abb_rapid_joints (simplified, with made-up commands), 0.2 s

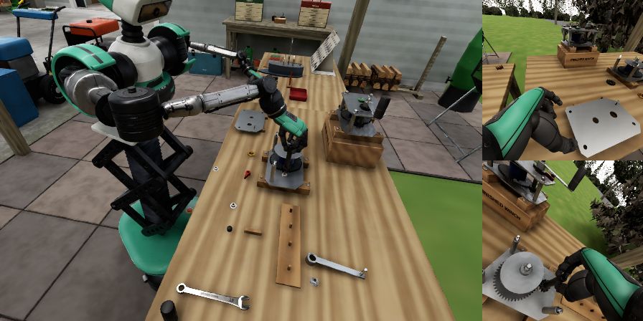R joints 103 28 -94 88 -117 66 -122, 609 -31 1004, 3 0 -100, 99 16 3, 7, tips 15 35 124, 24 57 125, 6 58 124, -10 43 56, -22 41 51. L joints 108 125 -112 110 126 -48 -10, 342 458 937, 11 -63 -77, -98 -17 0, 51, tips 15 -1 124, 15 -92 126, 6 -44 75, -10 -40 66, -21 -39 59. Torso joints 254. Base. Camera 662 -687 1447, -24 74 -62, 93 35 5
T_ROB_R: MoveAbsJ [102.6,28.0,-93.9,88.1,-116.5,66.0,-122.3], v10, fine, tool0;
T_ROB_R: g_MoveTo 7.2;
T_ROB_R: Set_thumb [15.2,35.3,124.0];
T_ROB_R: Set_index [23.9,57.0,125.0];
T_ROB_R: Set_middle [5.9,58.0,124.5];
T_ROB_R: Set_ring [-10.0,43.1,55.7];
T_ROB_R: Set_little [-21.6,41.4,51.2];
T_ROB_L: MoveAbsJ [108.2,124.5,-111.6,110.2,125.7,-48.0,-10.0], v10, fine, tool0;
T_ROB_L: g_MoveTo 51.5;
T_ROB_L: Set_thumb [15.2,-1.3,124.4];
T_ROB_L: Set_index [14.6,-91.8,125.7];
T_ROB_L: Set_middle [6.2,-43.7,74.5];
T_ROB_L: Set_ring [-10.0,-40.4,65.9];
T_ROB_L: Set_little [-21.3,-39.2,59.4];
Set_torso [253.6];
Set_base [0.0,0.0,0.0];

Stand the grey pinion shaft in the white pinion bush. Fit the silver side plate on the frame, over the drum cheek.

T_ROB_R: MoveAbsJ [102.1,27.9,-94.2,88.1,-117.1,65.5,-122.0], v40, fine, tool0;
T_ROB_R: g_MoveTo 0.0;
T_ROB_R: Set_thumb [17.7,48.4,119.9];
T_ROB_R: Set_index [22.3,47.8,121.5];
T_ROB_R: Set_middle [6.6,54.7,123.0];
T_ROB_R: Set_ring [-10.3,42.6,55.8];
T_ROB_R: Set_little [-21.1,41.1,51.4];
T_ROB_L: g_MoveTo 51.2;
T_ROB_L: Set_thumb [15.7,-1.3,124.3];
T_ROB_L: Set_index [14.6,-91.0,125.3];
T_ROB_L: Set_middle [6.2,-43.7,74.4];
T_ROB_L: Set_ring [-9.9,-40.5,66.0];
T_ROB_L: Set_little [-21.2,-39.2,59.5];
Set_base [0.1,0.0,0.0];
